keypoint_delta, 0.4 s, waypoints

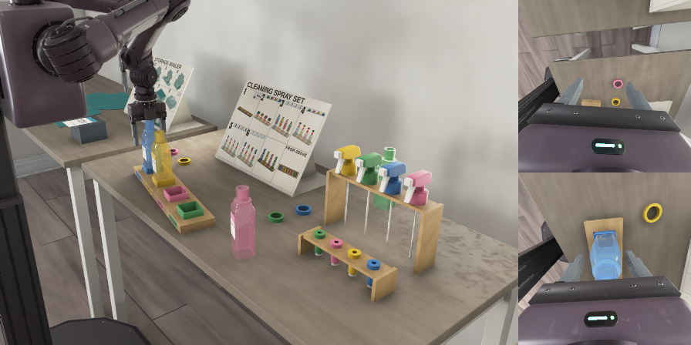R -354 549 1537, 0 100 0, 89 0 46, 78. L -437 442 1802, 0 100 0, 88 0 47, 80. Base. Camera 679, 0 40 92, 100 0 0

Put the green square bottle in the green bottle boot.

R512404495500501502502501497 L500500500 B500500500
